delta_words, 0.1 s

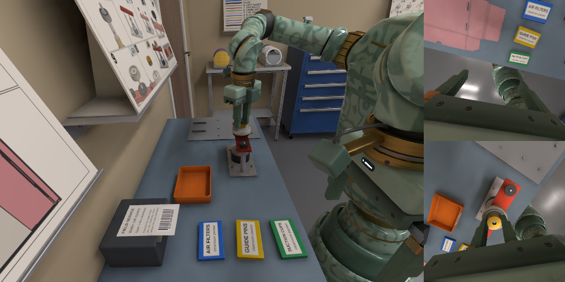R 79 285 564, -1 100 1, 74 0 67, 28. L 182 246 168, 0 100 0, -1 0 100, 110. Base. Camera 434, -2 53 85, 100 4 0

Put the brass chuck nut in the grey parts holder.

R right 1 up 2 away 1 ccw 30 close 9 L right 0 B500500500
